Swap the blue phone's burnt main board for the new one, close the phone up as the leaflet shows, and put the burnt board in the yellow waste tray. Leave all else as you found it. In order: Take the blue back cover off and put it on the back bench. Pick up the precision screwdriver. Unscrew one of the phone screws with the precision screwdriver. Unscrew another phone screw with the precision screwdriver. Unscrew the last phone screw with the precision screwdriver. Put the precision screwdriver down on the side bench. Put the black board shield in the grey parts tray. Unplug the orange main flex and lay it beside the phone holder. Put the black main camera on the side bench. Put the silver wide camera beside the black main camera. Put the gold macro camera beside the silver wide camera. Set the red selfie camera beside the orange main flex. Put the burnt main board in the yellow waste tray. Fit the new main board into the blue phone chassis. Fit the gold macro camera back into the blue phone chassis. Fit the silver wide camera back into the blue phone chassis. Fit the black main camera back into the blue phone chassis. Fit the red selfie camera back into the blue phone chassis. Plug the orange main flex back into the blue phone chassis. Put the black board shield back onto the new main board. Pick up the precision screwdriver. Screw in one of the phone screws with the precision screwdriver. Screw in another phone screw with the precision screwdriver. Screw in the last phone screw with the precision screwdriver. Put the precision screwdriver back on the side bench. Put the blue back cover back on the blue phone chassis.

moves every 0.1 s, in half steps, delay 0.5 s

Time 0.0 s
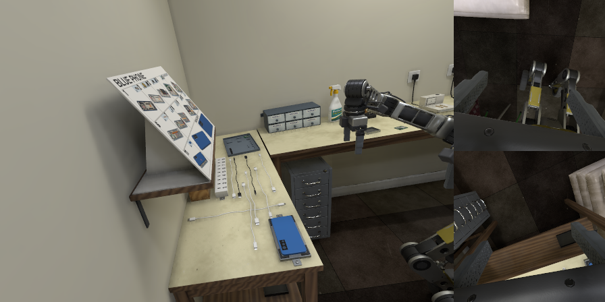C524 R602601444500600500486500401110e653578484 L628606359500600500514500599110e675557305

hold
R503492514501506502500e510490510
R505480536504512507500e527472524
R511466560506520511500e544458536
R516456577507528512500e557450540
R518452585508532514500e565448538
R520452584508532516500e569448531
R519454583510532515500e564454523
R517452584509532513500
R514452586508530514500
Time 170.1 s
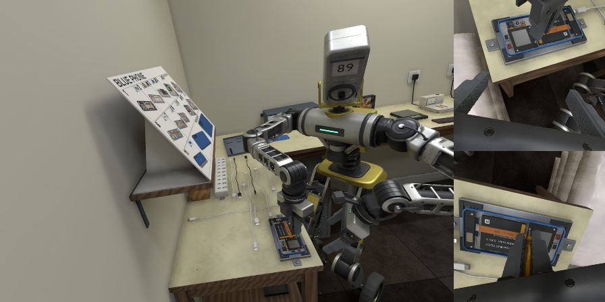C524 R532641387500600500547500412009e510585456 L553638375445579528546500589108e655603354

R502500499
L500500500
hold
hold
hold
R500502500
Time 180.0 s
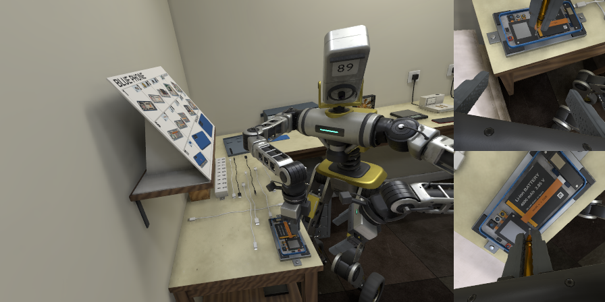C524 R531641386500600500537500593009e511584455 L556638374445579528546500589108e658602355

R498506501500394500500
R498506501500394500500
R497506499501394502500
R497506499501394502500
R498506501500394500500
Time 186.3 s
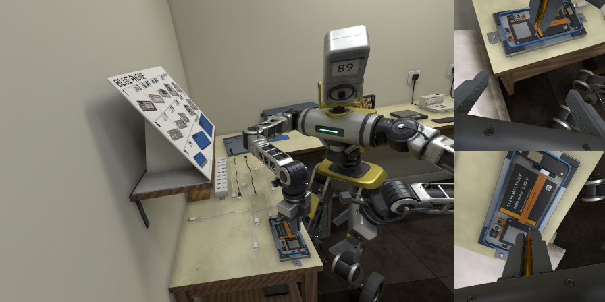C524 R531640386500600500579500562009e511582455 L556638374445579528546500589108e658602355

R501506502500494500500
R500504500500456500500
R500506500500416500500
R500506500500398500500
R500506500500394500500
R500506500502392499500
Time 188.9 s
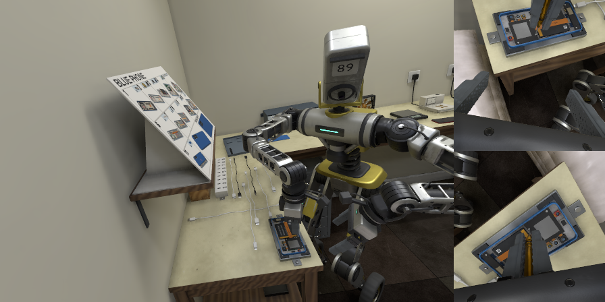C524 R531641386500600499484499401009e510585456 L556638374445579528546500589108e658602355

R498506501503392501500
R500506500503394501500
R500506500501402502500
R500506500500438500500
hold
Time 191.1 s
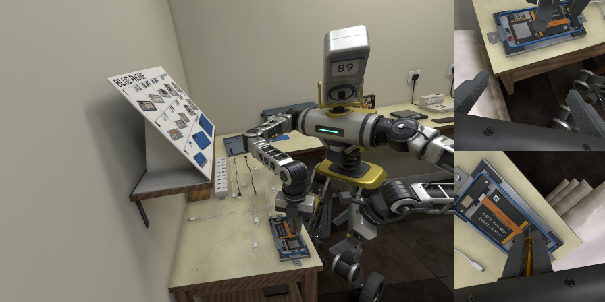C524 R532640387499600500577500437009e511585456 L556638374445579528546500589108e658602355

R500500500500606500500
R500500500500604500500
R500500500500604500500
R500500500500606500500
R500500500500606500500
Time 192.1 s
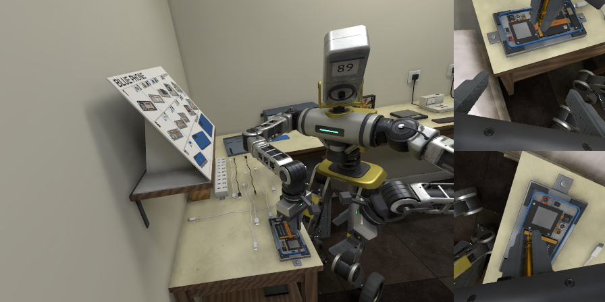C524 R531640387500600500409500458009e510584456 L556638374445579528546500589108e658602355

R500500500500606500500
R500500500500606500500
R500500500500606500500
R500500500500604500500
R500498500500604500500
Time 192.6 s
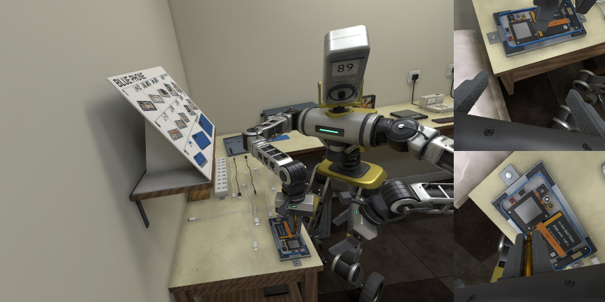C524 R531640387500600500417500555009e510583456 L556638374445579528546500589108e658602355

R500498500500606500500
R500500500500606500500
R500502500500606500500
R500500500500598500500
R500500500502560499500
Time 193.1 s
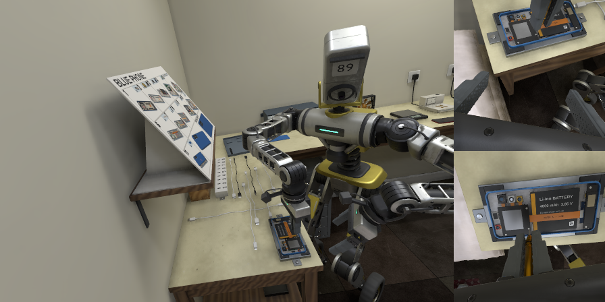C524 R532640387500600500502500600009e510582456 L556638374445579528546500589108e658602355

hold
R500500500500502500500
hold
hold
R502502499
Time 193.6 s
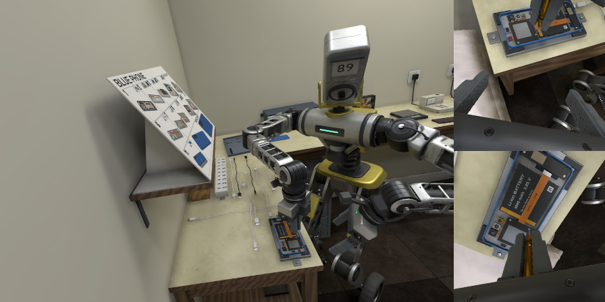C524 R531640387500600500579500562009e511582456 L556638374445579528546500589108e658602355

R501504497
R499504498500502500500
R500504500500494500500
R500504500500456500500
R500504500500414500500
R500504500500396500500
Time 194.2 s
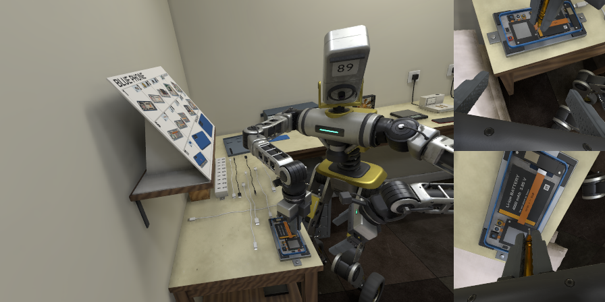C524 R532641387500600500579500562009e511582455 L556638374445579528546500589108e658602355

R500504500500394500500
R500504500500394500500
R500504500500394500500
R500504500500392500500
R500504500500392500500
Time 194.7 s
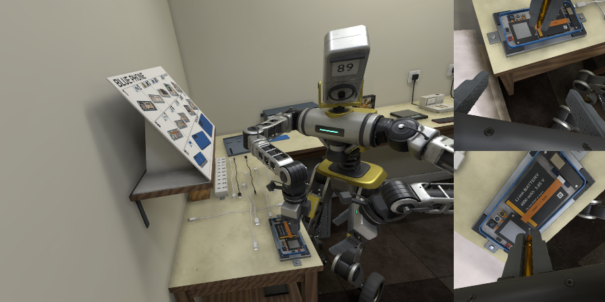C524 R532641387500600500536500593009e511582455 L556638374445579528546500589108e658602355

R500504500500394500500
R500504500500394500500
R500504500500394500500
R500504500500394500500
R500504500500392500500
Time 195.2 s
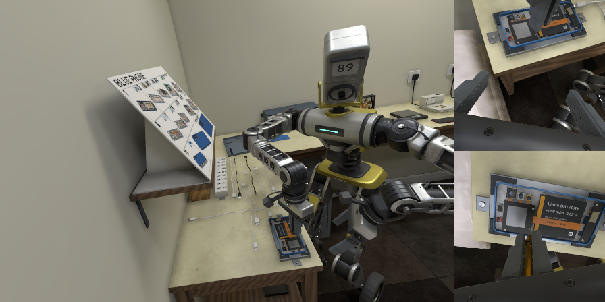C524 R532641387500600500440500580009e511583455 L556638374445579528546500589108e658602355

R500504500500392500500
R500504500500394500500
R500504500500394500500
R500504500500392500500
R500504500500392500500
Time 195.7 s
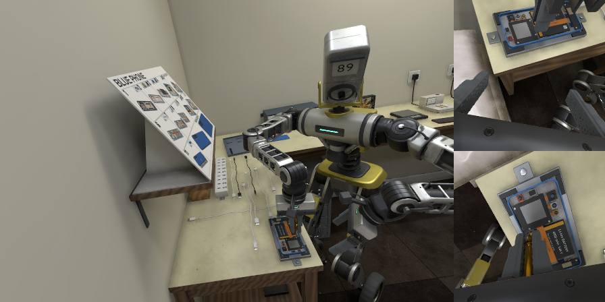C524 R532641387500600500402500482009e511584456 L556638374445579528546500589108e658602355

R500504500500394500500
R500504500500394500500
R500504500502392499500
R502506499502392499500
R502506499500394500500
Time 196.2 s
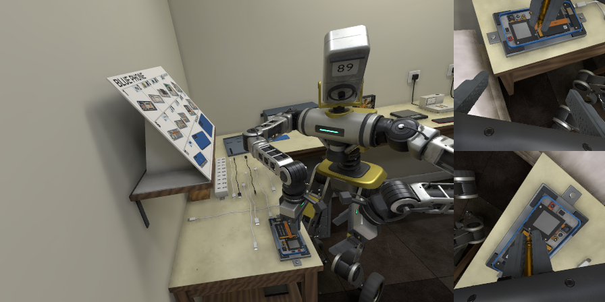C524 R531641387500600500455500411009e510584456 L556638374445579528546500589108e658602355

R502506499500394500500
R502506499500394500500
R500506500500392500500
R500506500501392497500
R500506500502400499500
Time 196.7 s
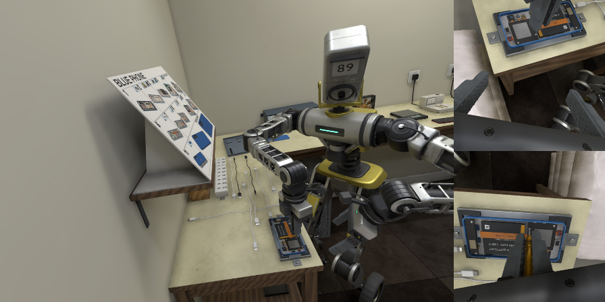C524 R532641386499600500551500414009e511585455 L556638374445579528546500589108e658602355

R502506499500438500500
hold
R500506500500496500500
hold
hold
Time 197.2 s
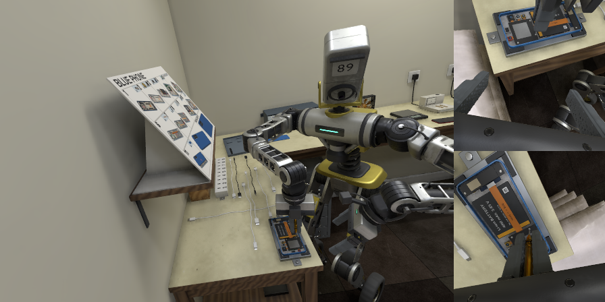C524 R532641386500600500600500496009e511585456 L556638374445579528546500589108e658602355

R500504500
R501502502
R500500500
R500498500500508500500
R500498500500544500500
R500498500500584500500
R500498500500602500500
R500500500500604500500
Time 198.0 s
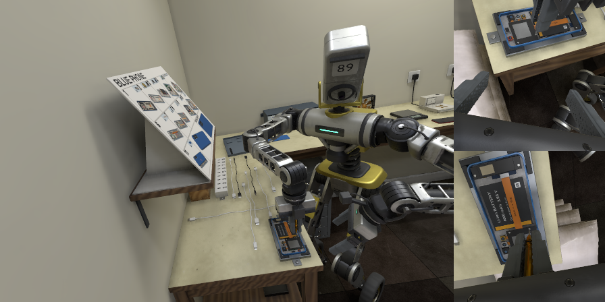C524 R532640387500600500600500506009e511585456 L556638374445579528546500589108e658602355

R500500500499604498500
R500500500499606498500
R500500500500606500500
R499500498500606500500
R500500500500604500500
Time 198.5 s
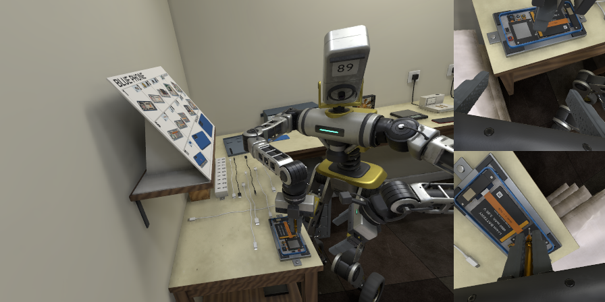C524 R532640386499600500583500445009e511584455 L556638374445579528546500589108e658602355

R500500500500604500500
R500500500500606500500
R500500500500606500500
R500500500500604500500
R500500500500604500500
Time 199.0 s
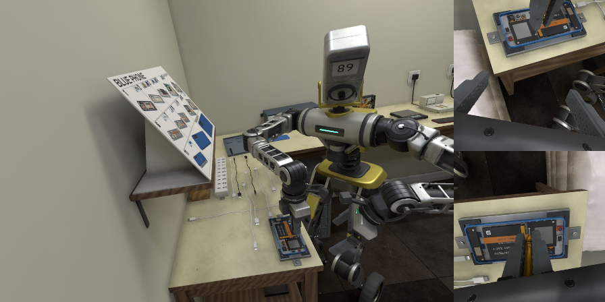C524 R531640386500600500497500400009e511584456 L556638374445579528546500589108e658602355

R500500500500606500500
R500500500500606500500
R501500502500606500500
R501500502500606500500
R500500500500604500500
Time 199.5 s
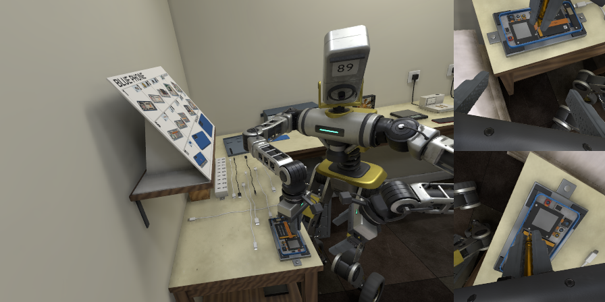C524 R531640386500600500414500449009e511584456 L556638374445579528546500589108e658602355

R500500500500604500500
R500500500500606500500
R500498500500606500500
R500498500500606500500
R500500500500606500500
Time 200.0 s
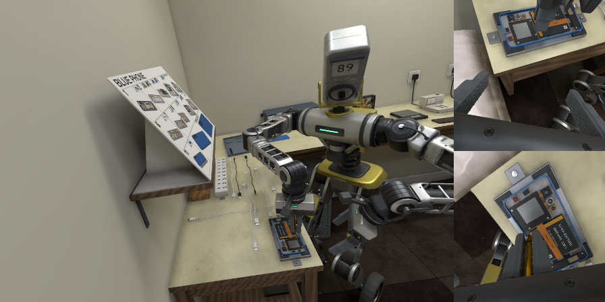C524 R532640387500600500411500546009e510583456 L556638374445579528546500589108e658602355

R500502500500604500500
R500502500500604500500
R500500500500606500500
R500500500500598500500
R500500500499560498500
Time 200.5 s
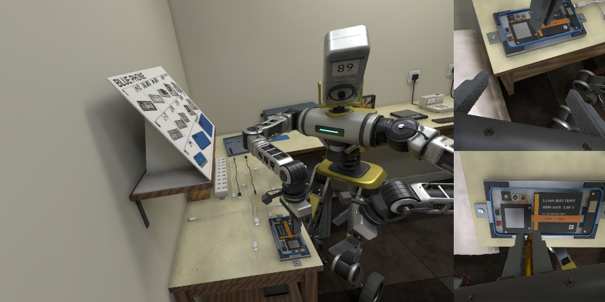C524 R532640387500600500493500600009e511582456 L556638374445579528546500589108e658602355

R500500500499520498500
R500500500502504499500
hold
R500500500
hold
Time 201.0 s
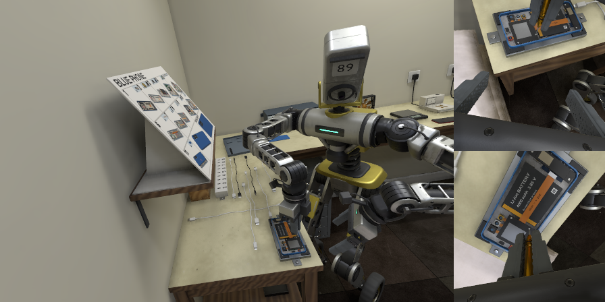C524 R532640387500600500576501565009e511581456 L556638374445579528546500589108e658602355

hold
R500502500
R500504500
R500506500500492500500
R500504500500456500500
R500504500500416500500
R500504500500396500500
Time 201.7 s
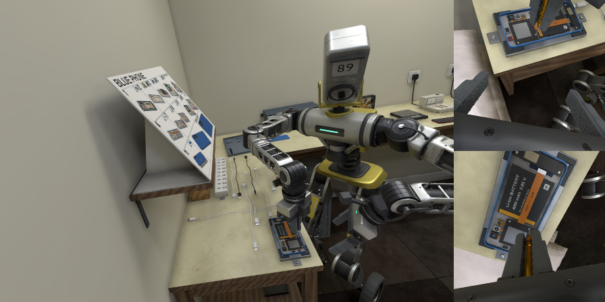C524 R532640387500600500579500562009e511582455 L556638374445579528546500589108e658602355

R500504500500394500500
R500504500500394500500
R500504500500394500500
R500504500500392500500
R500506500500392500500
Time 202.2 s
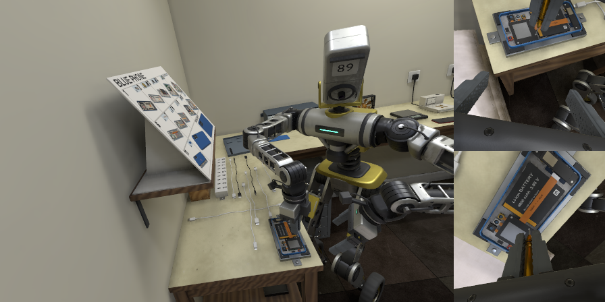C524 R532640387500600500545500589009e511582455 L556638374445579528546500589108e658602355

R500506500500394500500
R500506500500394500500
R501504502500394500500
R501504502500394500500
R500504500502392499500
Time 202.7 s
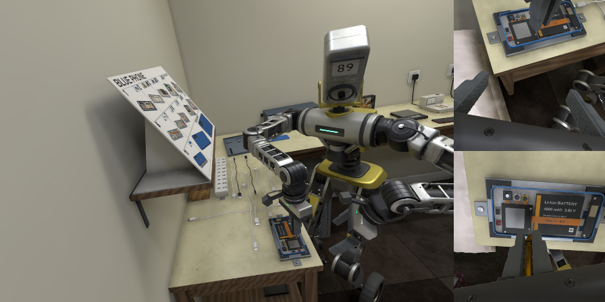C524 R531640387500600500448500585009e511583455 L556638374445579528546500589108e658602355

R500504500502392499500
R500504500500394500500
R501504502500394500500
R500504500500394500500
R500504500502392499500
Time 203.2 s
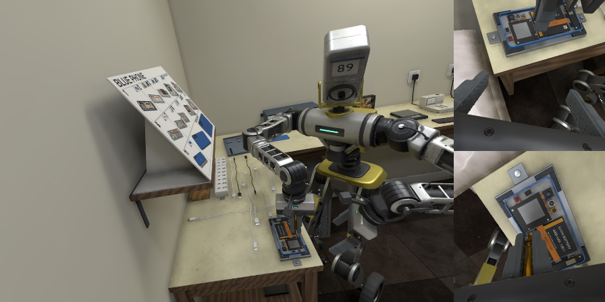C524 R531640387500600499400500502009e511584456 L556638374445579528546500589108e658602355

R500504500502392499500
R500504500500394500500
R501504502500394500500
R500504500500394500500
R500504500500394500500
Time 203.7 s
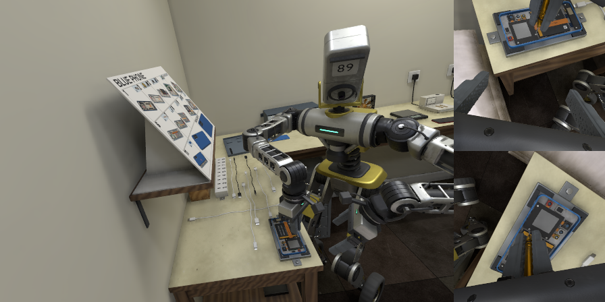C524 R531640386500600500446500416009e511584456 L556638374445579528546500589108e658602355

R500506500500392500500
R500506500500392500500
R498506501500394500500
R500506500500394500500
R500506500501400502500
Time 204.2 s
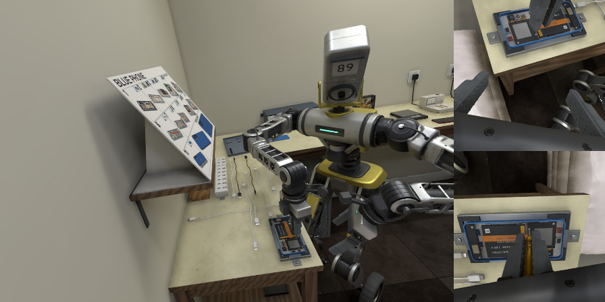C524 R532640386500600500543500410009e511585456 L556638374445579528546500589108e658602355

R500506500501438502500
hold
R500506500500496500500
hold
hold
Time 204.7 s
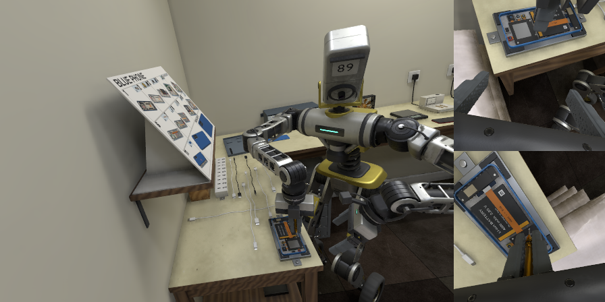C524 R532640386500600499599500488009e510585456 L556638374445579528546500589108e658602355

R500504500
R500500500
R500498500
R500498500500508500500
R500496500500546500500
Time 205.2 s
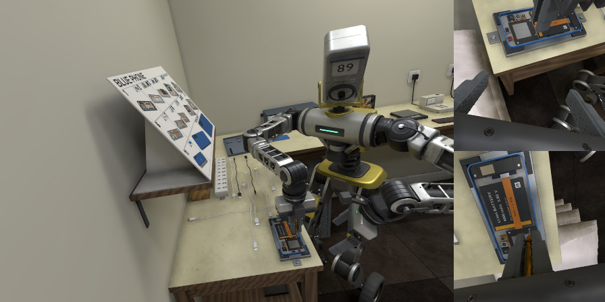C524 R532640386499600500600501506009e510585456 L556638374445579528546500589108e658602355

R500498500500584500500
R500500500499600498500
R500500500499604498500
R500500500500606500500
R500500500500606500500
R500500500500604500500
R498500501500604500500
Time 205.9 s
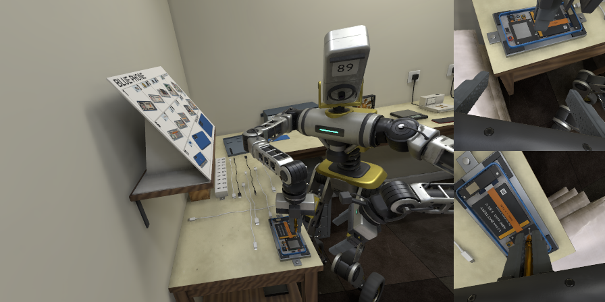C524 R532640386500600500589500454009e510585456 L556638374445579528546500589108e658602355

R500502500499606498500
R500502500499606498500
R500500500500606500500
R500498500500606500500
R500500500500604500500
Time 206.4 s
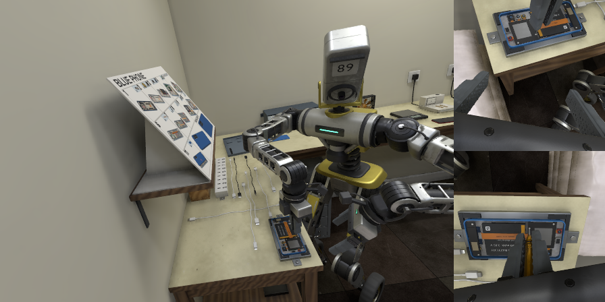C524 R531640386499600500509500400009e511584456 L556638374445579528546500589108e658602355

R500500500500604500500
R500500500500606500500
R500500500500606500500
R500500500500606500500
R502500499500606500500
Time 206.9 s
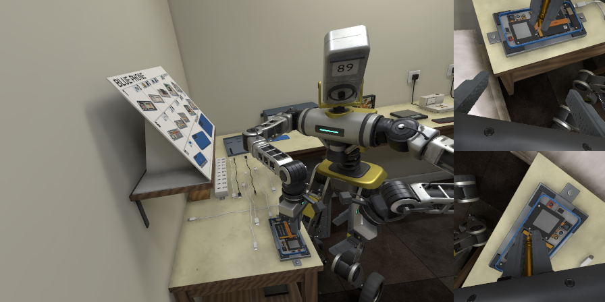C524 R531640387500600500414500449009e510584456 L556638374445579528546500589108e658602355

R502500499500604500500
R500500500500604500500
R500500500500606500500
R500500500500606500500
R500500500500604500500
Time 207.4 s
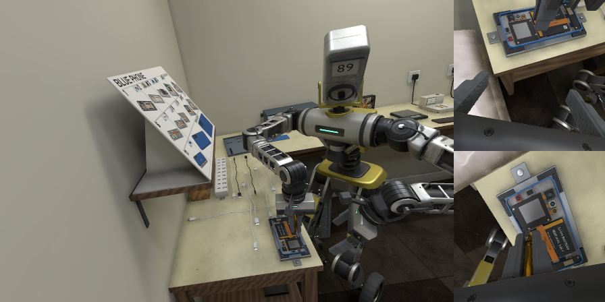C524 R532640387500600500407500537009e511583456 L556638374445579528546500589108e658602355

R500500500500604500500
R500500500500606500500
R500500500500606500500
R500500500500606500500
R500500500499598498500
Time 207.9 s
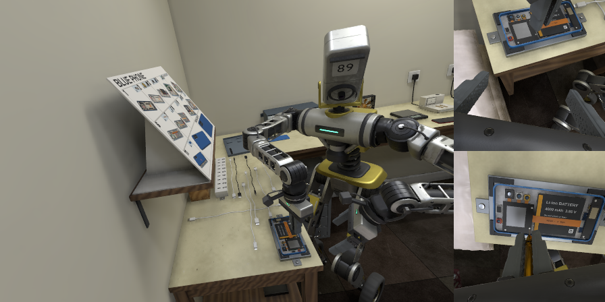C524 R532640387500600500482500598009e511582456 L556638374445579528546500589108e658602355

R500500500499560498500
R500500500500520500500
hold
hold
R499500503
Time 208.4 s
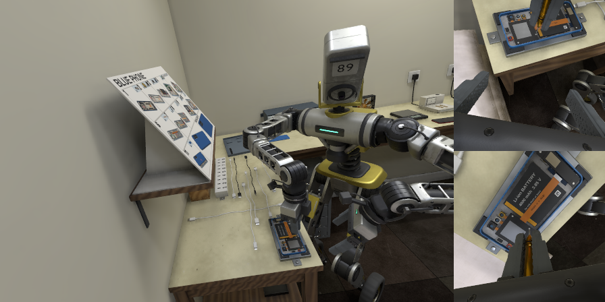C524 R532640386500600499576500565009e511582456 L556638374445579528546500589108e658602355

R499502503
R500504500
R500504500500494500500
R500502500500456500500
R500502500502416499500
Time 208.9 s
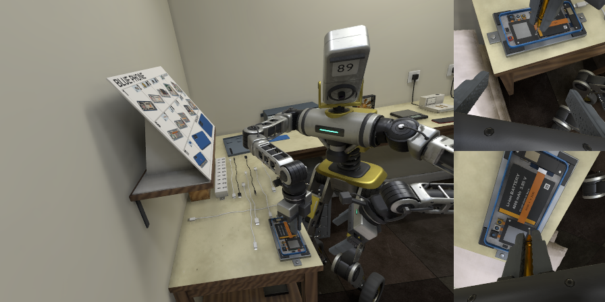C524 R532640387500600500578500562009e511581456 L556638374445579528546500589108e658602355

R500502500502398499500
R500502500500394500500
R501502502500394500500
R501502502500394500500
R500502500500394500500
